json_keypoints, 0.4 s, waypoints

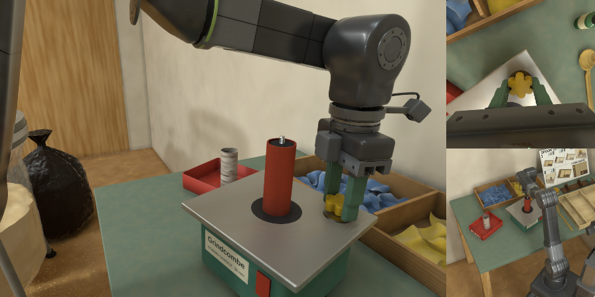R 500 -331 145, 0 0 -100, -70 -72 0, 41. Camera 84 -404 377, 77 54 -35, 58 -82 1
{"arm": {"points": [499.9, -330.7, 265.2, 520.9, -308.8, 145.3, 478.7, -352.3, 145.2]}}

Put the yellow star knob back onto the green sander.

{"arm": {"points": [499.7, -331.9, 275.2, 517.3, -313.4, 155.3, 482.1, -349.8, 155.2]}}
